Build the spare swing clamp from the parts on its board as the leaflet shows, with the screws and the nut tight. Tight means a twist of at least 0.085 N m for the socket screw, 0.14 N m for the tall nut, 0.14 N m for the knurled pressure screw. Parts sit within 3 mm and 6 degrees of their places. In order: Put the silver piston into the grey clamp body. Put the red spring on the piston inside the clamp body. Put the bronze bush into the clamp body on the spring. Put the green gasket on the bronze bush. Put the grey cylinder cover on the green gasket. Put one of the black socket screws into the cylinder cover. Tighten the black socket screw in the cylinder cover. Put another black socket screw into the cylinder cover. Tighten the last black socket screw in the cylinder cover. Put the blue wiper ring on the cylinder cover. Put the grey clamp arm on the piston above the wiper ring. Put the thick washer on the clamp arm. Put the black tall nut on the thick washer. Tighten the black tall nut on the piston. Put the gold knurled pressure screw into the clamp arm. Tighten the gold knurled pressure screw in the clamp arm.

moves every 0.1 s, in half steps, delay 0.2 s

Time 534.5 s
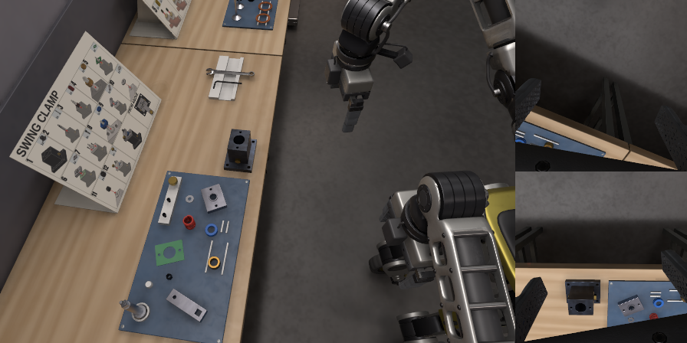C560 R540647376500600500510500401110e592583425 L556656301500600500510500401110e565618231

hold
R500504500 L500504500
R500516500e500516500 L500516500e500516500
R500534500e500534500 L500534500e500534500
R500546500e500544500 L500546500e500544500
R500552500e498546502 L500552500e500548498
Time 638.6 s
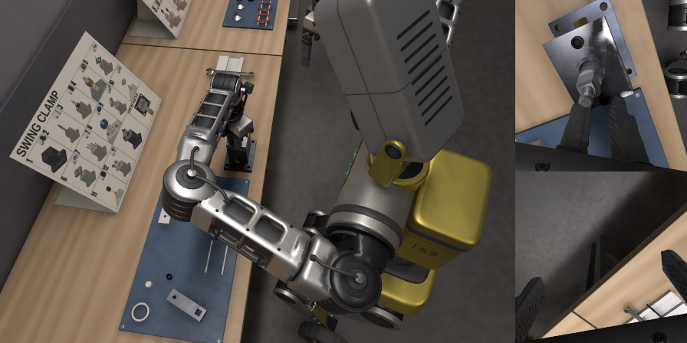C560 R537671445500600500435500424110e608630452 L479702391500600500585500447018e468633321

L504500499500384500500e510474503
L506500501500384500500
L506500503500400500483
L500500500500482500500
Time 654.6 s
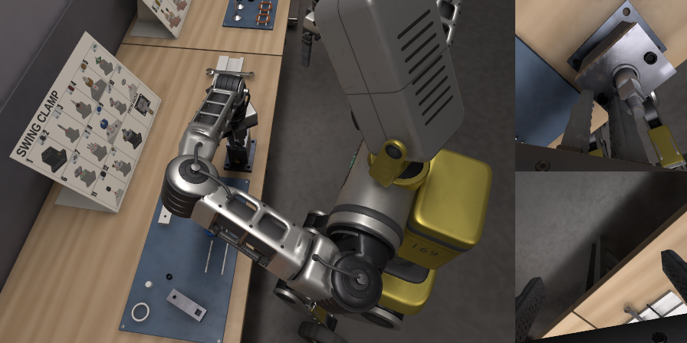C560 R537671445500600500435500424110e608630452 L481702391500600500582500558009e469629321

L494500499500608500500
L494500499500616500500
L494500501500616500500
L494500501500616500500
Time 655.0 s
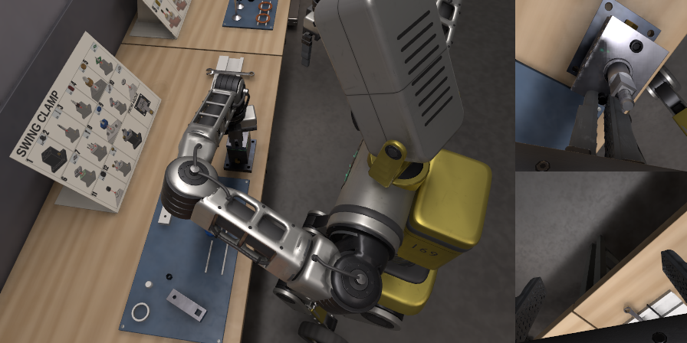C560 R537671445500600500435500424110e608630452 L480702390500600500600500493008e468632321

L495500503500616500500
L495500503500600500510e500506502
L498500502500518500509
L502500498500430500500
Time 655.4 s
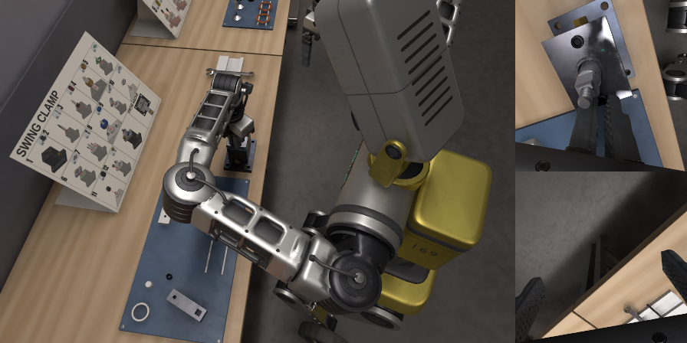C560 R537671445500600500435500424110e608630452 L479702391500600500562500421019e467635321

L505500497500392500500
L507500497500384500500
L506500499500382500500
L506500501500384500500
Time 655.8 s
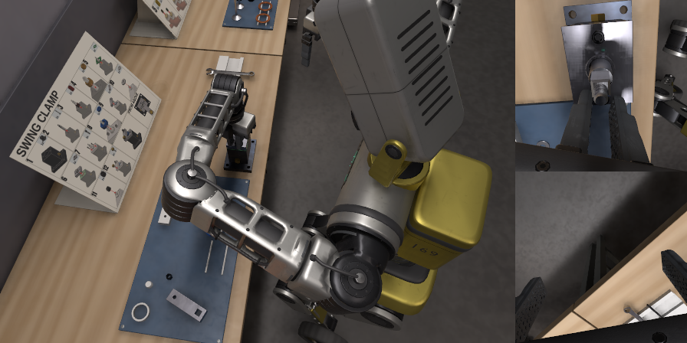C560 R537671445500600500435500424110e608630452 L480702390500600500598500478017e467633321

L506500501500384500500e509478505
L504500501500400500483
L500498500500482500500
L496500499500570500500
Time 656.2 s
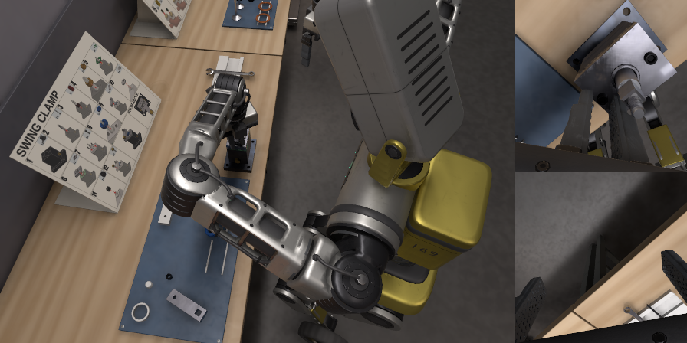C560 R537671445500600500435500424110e608630452 L481702390500600500581500558012e469629322

L494500499500610500500
L494498501500616500500
L494498501500616500500
L493498503502616500500
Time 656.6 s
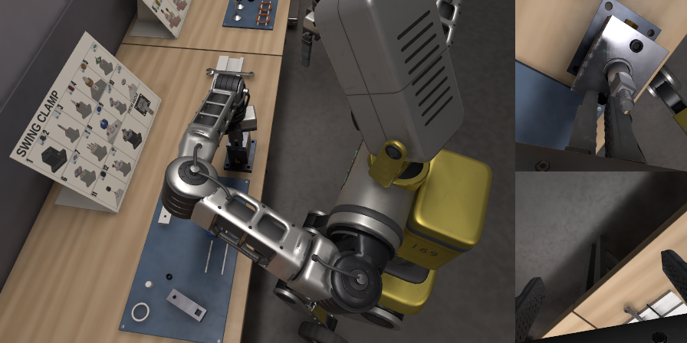C560 R537671445500600500435500424110e608630452 L480702390500600500600500493009e468632321

L495498503502616500500
L495498503500600500510
L498498502500518500508e502494500
L502498498502430500500
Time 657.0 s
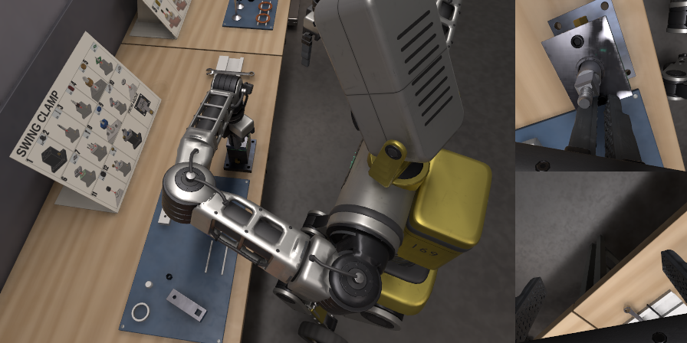C560 R537671445500600500435500424110e608630452 L479702391500600500562499421011e467636321

L507500497500390500500
L505502497500384500500
L504500501500384500500
L504500501500384500500
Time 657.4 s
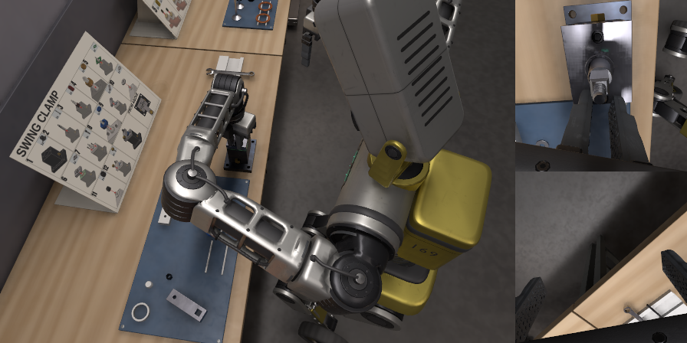C560 R537671445500600500435500424110e608630452 L480702390500600500598500478017e467633321

L506500501500384500500
L506500501500392498500e507482505
L504500501500432500500
L500500500500476500500
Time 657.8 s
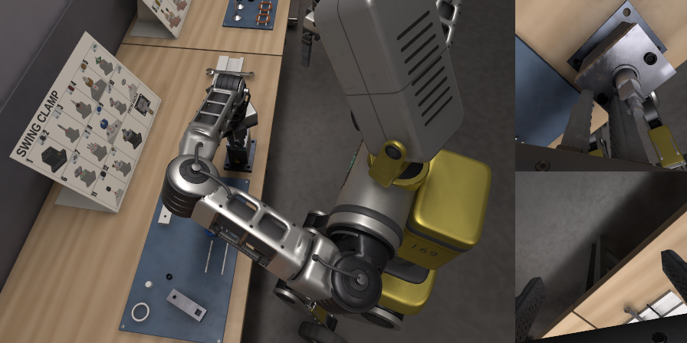C560 R537671445500600500435500424110e608630452 L481702391500600500580500560017e469629321

hold
L500500500
hold
hold
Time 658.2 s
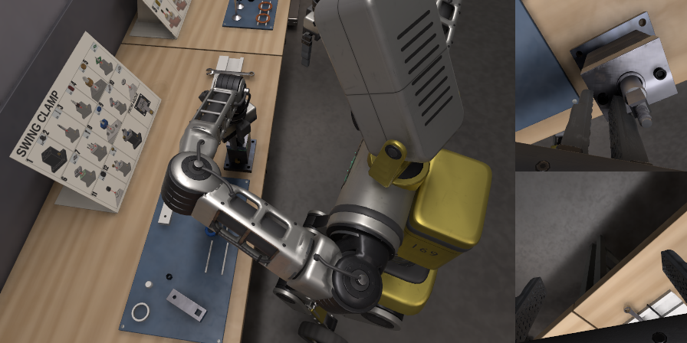C560 R537671445500600500435500424110e608630452 L481702391500600500573500568017e469629322

hold
hold
L502500500
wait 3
L496500499500550500483
L494500497500598500500
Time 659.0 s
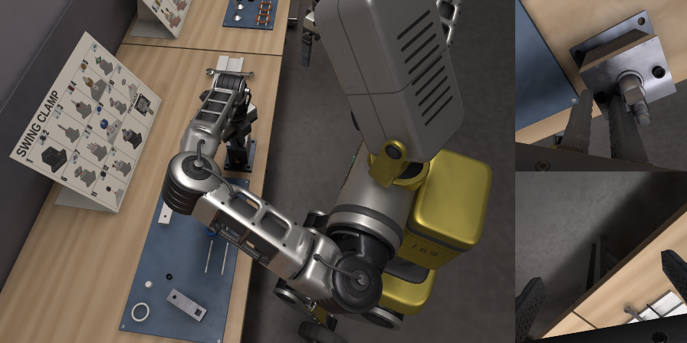C560 R537671445500600500435500424110e608630452 L481702391500600500573500568017e469629322

L494500499500614500500
L496500499500616502500
L496500501502616500500
L496500501500618500500
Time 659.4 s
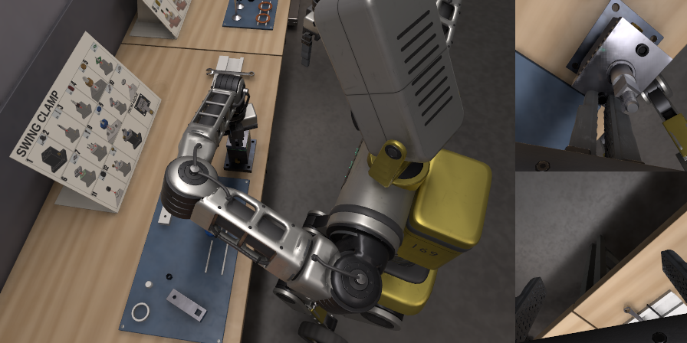C560 R537671445500600500435500424110e608630452 L480702390500600500600500505008e468633321

L495500503500618500500e500508502
L497500504500600500510
L500500502500516500509
L502500498500430500500
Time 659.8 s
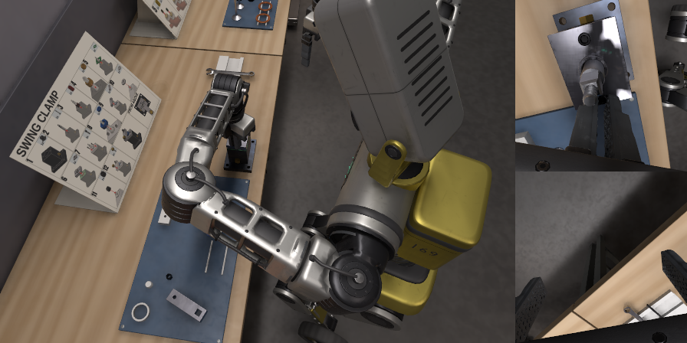C560 R537671445500600500435500424110e608630452 L479702391500600500567500426009e467635321

L505500497500392500500
L505500497500384500500
L504500499500382500500
L504500501500382500500
